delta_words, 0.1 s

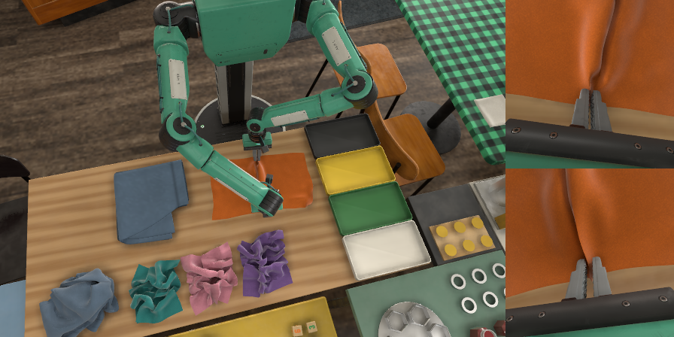R 86 1278 413, -3 97 25, 99 0 12, 9. L 60 1277 623, 3 96 -26, -99 0 -12, 4. Base. Camera 1293, 3 91 41, 100 -3 0

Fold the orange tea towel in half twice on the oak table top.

R left 1 down 6 tipaway 1 close 3 L right 1 down 4 tipaway 0 close 3 B500500500
